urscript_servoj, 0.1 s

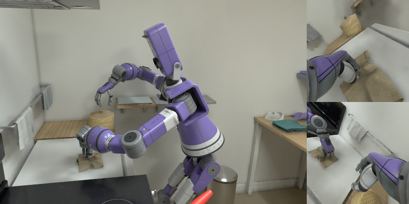R joints 127 72 -87 128 78 -71 42, 452 -213 250, 0 0 -100, 95 30 0, 39, tips 15 20 124, 21 74 126, 4 74 125, -13 75 122. L joints 85 30 -71 78 92 -60 -48, 532 37 14, 0 -1 -100, -11 99 -1, 0, tips 16 -47 120, 21 -59 124, 4 -60 124, -13 -56 122. Torso joints 449. Base. Camera 380 1310 724, -15 -95 -29, -99 15 2
servoj([2.2096, 1.2611, -1.5187, 2.2370, 1.3697, -1.2327, 0.7275]) # right
rq_move(150) # right
set_thumb([0.015, 0.020, 0.124]) # right
set_index([0.021, 0.074, 0.126]) # right
set_middle([0.004, 0.074, 0.125]) # right
set_ring([-0.013, 0.075, 0.122]) # right
servoj([1.4754, 0.5271, -1.2426, 1.3617, 1.5976, -1.0440, -0.8316]) # left
rq_move(255) # left
set_thumb([0.016, -0.047, 0.120]) # left
set_index([0.021, -0.059, 0.124]) # left
set_middle([0.004, -0.060, 0.124]) # left
set_ring([-0.013, -0.056, 0.122]) # left
set_torso([0.449])
set_base([0.000, 0.000, 0.0000])

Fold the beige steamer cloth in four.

servoj([2.2101, 1.2596, -1.5185, 2.2352, 1.3703, -1.2330, 0.7271]) # right
servoj([1.4721, 0.5276, -1.2471, 1.3568, 1.5925, -1.0453, -0.8342]) # left
set_thumb([0.017, -0.060, 0.114]) # left
set_index([0.020, -0.047, 0.120]) # left
set_middle([0.004, -0.055, 0.123]) # left
set_ring([-0.013, -0.057, 0.122]) # left
set_base([0.000, 0.000, -0.0001])
